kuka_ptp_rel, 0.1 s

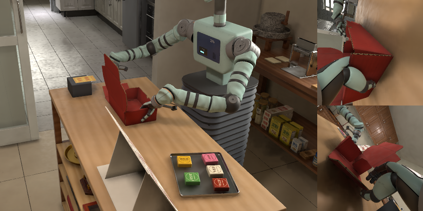R joints 22 52 -14 86 133 -55 -65, 536 -275 47, 40 44 -81, 36 73 58, 26, tips 13 22 104, 18 59 105, 4 61 105. L joints 47 36 -36 88 83 -65 -45, 574 105 17, 50 1 -87, 1 100 2, 3, tips 7 -33 103, 14 -48 102, 4 -50 103. Torso joints 247. Base. Camera 1390 1385 877, -51 -73 -46, -83 56 5

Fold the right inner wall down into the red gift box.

R: PTP_REL {A1 -1.32, A2 -0.08, A3 -0.31, A4 2.02, A5 -2.22, A6 2.79, A7 0.62}
R: GRIP(19.3)
L: PTP_REL {A1 0.03, A2 -0.05, A3 -0.01, A4 -0.11, A5 0.02, A6 0.03, A7 -0.07}
L: GRIP(0.0)
L: SET_thumb({thumb_x 0.1, thumb_y -0.9, thumb_z -1.7})
L: SET_middle({middle_x -0.4, middle_y -1.5, middle_z 0.5})
